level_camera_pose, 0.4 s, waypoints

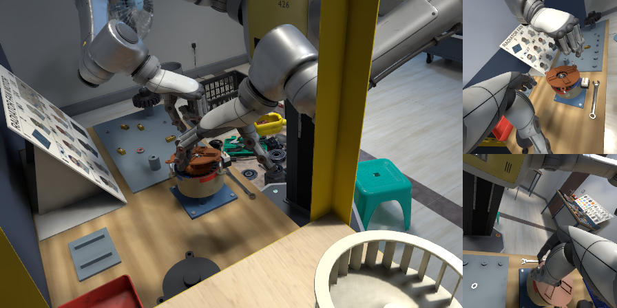R -124 415 734, 4 100 1, 100 -4 1, 14, tips 15 29 134, 16 72 136, 7 47 80, -11 43 72. L -40 400 553, 0 100 0, 98 0 -20, 104, tips 6 29 124, 25 -129 124, 7 -129 125, -11 -131 120. Base. Camera 553, -5 56 82, 100 8 0
R469604434504600501600496501014t500500500i500500500m500500500r500500500 L490600388500600500598500480104t500500500i500500500m500500500r500500500 B500500500

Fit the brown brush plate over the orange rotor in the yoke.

R471609430504600501599496509015t499499500i500500499 L490600389m500501500
